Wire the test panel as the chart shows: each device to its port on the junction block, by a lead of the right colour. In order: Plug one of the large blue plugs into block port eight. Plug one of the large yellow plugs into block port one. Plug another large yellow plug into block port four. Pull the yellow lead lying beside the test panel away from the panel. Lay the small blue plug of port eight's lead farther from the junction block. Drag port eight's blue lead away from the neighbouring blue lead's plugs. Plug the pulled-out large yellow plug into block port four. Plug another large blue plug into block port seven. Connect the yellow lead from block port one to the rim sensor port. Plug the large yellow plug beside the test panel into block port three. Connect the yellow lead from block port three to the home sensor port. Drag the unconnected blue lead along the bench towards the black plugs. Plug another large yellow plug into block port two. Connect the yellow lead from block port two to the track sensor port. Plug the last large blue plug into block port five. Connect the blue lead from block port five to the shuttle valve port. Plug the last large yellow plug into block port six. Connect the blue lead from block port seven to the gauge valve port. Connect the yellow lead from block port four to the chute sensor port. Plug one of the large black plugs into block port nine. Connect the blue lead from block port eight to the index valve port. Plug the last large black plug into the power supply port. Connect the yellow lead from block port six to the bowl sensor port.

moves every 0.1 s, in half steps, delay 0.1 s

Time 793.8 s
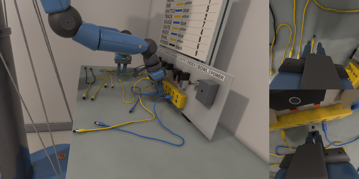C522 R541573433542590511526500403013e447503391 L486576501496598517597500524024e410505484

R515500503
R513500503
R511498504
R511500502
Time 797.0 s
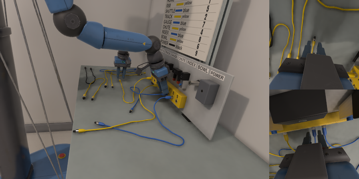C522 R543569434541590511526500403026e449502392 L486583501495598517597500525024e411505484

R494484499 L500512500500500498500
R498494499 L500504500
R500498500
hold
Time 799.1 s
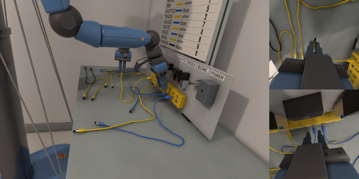C522 R542565434541590511526500403026e447503391 L488571501501598517600500497010e408506484

L523470503500538500500
L525470502500538500500
L527470502502536500500
L528472504502536500500
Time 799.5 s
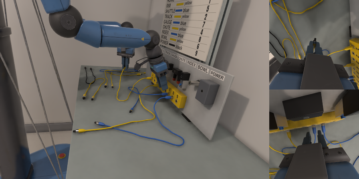C522 R542565434541590511526500403026e447503391 L493564502506598517595500468010e410505484

L528472504500538500500
L527472502500538500500
L525472502500536500500
L525470502500536500500
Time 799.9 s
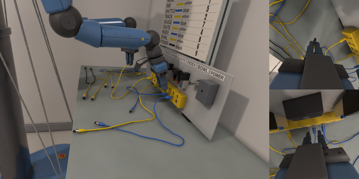C522 R542565434541591511526500403026e447503391 L499558502510598515582500442010e413505485

L527470502500538500500
L527472502500538500500
L525472502500538500500
L525470502500538500500
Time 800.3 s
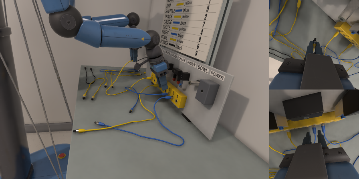C522 R542565434541590511526500403026e447503391 L505552503514598511562500422010e418504486

L525472502500536500500
L528474504500534498500
L528478504500532500500
L530486503500524500500
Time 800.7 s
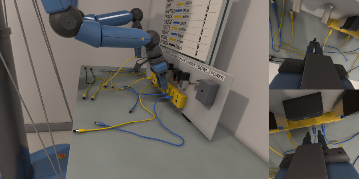C522 R542565434541590511526500403026e447503391 L511545504518598506535500406010e424502488

L530496505500512500500
L528502508500504500500
L524502507
L522500505
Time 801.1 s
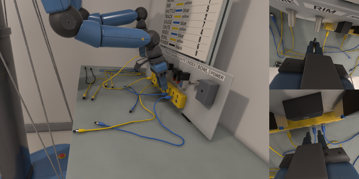C522 R542565434541591511526500403026e447503391 L517545505517598505527500404010e429500489

L517498504
L515498505
L513500503
L511500502
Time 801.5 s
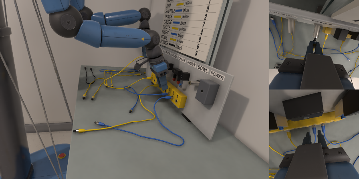C522 R542565434541591511526500403026e447503391 L521545506518598505527500404010e433498489

L509498502
hold
hold
hold
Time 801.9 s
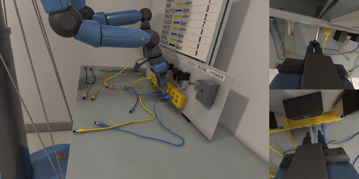C522 R541565434541590511526500403026e447503391 L522545506517598505527500404010e434497490

hold
hold
R504502499
hold
R502500501
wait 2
L509498504
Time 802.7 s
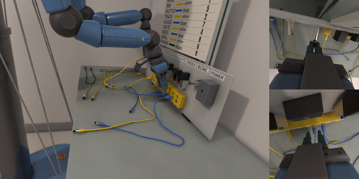C522 R542565434541590511526500403026e447503391 L522545506517598505527500404010e434497490

L513498505
L520498506
L524500507
L520500506
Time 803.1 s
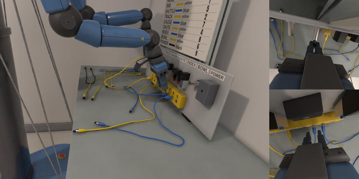C522 R542565434541590511526500403026e447503391 L523545506516599504527500404010e436497490

L507500503
L500500502
L496498499
hold
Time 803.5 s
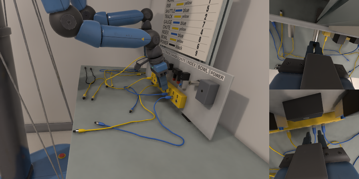C522 R542565434541590511526500403026e447503391 L524545507517598505527500404010e436497490

L496498499
hold
R498498499
L496498499500502500513
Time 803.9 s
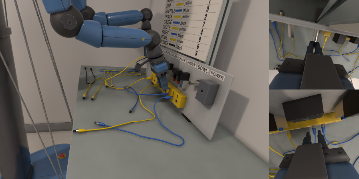C522 R542565434541591511526500403026e447503391 L524545507518598505527500404010e435497490

hold
hold
hold
hold
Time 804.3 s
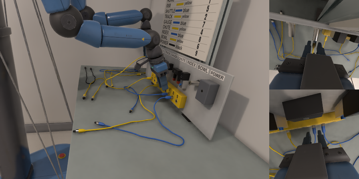C522 R542565434541590511526500403026e447503391 L523545507518598505526500403023e434497490

R501498496 L500498500
R503492487 L498492500
R508478465 L490476502500498500500
R514466443 L481464508500498500504
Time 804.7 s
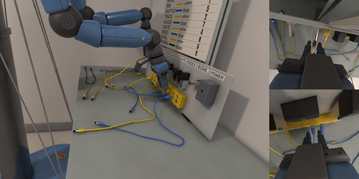C522 R543564431541591511526500403026e447503390 L523543507518598505526500403023e434497490

R516460435 L476466530501496496500
R515464439 L474480557502492491500
R511476458 L475502578504488489500
R506488480 L475522588503488487500
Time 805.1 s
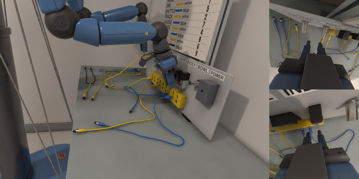C522 R546556418541590511526500403026e446504387 L518538516522597507531500405027e430499491

R503494495500500500500 L480542583503488487500
L486556573506488488500
R500500498 L493564559506490490500
L499566549506490490500
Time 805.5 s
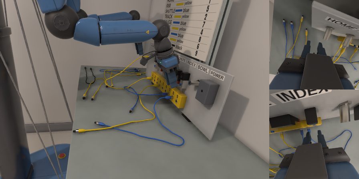C522 R546555417541590511526500404026e446504386 L513550534531594513540499408027e423502495

L506570544506490488500
L511572540506490490500
L514568532504492493500
L516562523503492493500
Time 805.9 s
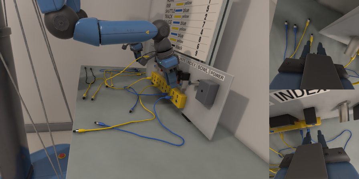C522 R546555417541590511526500403026e446504386 L515565543535592518546500411027e424501497

L512550516503494495500
R500500500 L508536508
L504522501
L502512500
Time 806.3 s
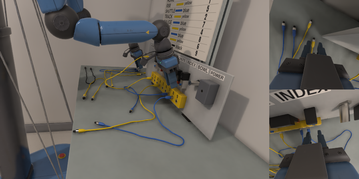C522 R546555417541591511526500403026e446504386 L517574546537591520548500413027e427500499

L502506500
hold
hold
hold
hold
